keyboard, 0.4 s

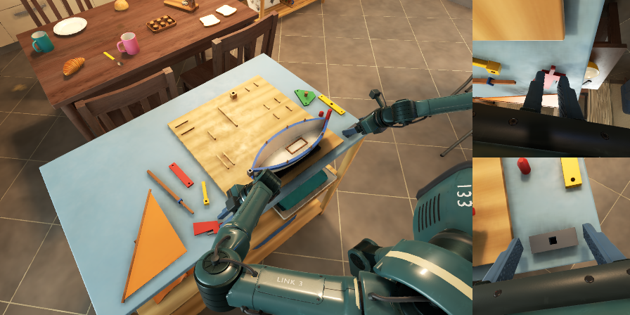R 415 784 679, -33 82 46, 80 -1 60, 85. L -70 793 317, -62 76 -19, 30 0 -95, 20. Base. Camera 820, -3 82 57, 100 4 0

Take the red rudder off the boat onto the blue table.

R> d15 r74 s23 L> d15 r76 s23 z39
